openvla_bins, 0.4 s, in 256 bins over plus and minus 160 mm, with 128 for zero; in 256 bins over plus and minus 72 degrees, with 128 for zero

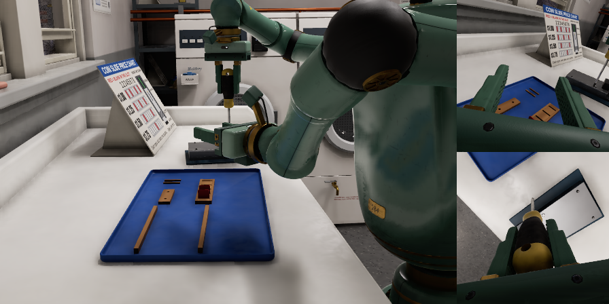R 0 -165 1229, 2 97 24, -95 -6 30, 33. L -28 -41 906, -63 -18 75, 78 -17 61, 58. Base. Camera 355, -2 -97 -25

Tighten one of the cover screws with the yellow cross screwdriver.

132 122 156 128 103 122 0 128 128 128 128 128 128 135 128 128 128
